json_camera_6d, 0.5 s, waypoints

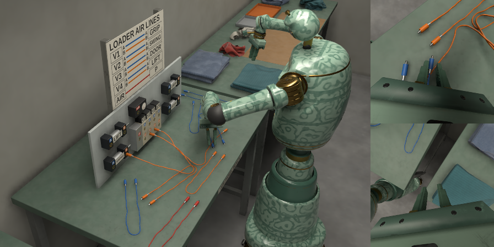R 385 -381 2333, -21 84 50, -32 -54 78, 26. L 132 95 2005, 5 100 0, -100 5 -8, 19. Base. Camera 1234, 1 -82 -57
{"right": {"position": [0.385, -0.381, 2.333], "rotation": [-0.925, -0.003, -0.381, -0.318, -0.542, 0.778], "gripper": 0.026}, "left": {"position": [0.132, 0.095, 2.005], "rotation": [0.076, -0.001, -0.997, -0.996, 0.049, -0.076], "gripper": 0.019}, "base": [0.000, 0.000, 0.000]}

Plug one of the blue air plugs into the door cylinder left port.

{"right": {"position": [0.385, -0.380, 2.333], "rotation": [-0.925, -0.003, -0.380, -0.318, -0.542, 0.778], "gripper": 0.026}, "left": {"position": [0.131, 0.098, 2.006], "rotation": [0.076, -0.002, -0.997, -0.996, 0.050, -0.076], "gripper": 0.011}, "base": [0.000, 0.000, 0.000]}
